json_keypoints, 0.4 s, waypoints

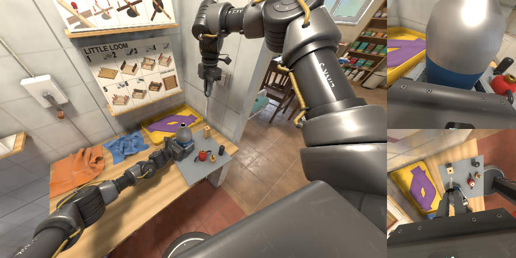R 630 -305 356, -1 -1 -100, -98 -19 1, 12. L 617 -175 65, 46 -87 -17, -89 -47 0, 92. Base. Head -22 45. Camera 126 -30 669, 66 -26 -70, -37 -93 0
{"right": {"points": [631.2, -304.3, 475.5, 646.2, -302.0, 355.4, 614.8, -308.0, 355.6]}, "left": {"points": [561.8, -69.9, 84.7, 567.4, -200.6, 64.6, 666.4, -148.6, 64.7]}, "base": [0.0, 0.0, 0.000], "head": [-0.379, 0.781]}

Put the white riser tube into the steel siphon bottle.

{"right": {"points": [621.1, -239.9, 504.8, 633.6, -238.1, 384.7, 606.8, -243.1, 384.9]}, "left": {"points": [561.3, -69.8, 84.0, 571.9, -197.7, 63.5, 660.5, -151.3, 63.5]}, "head": [-0.381, 0.780]}
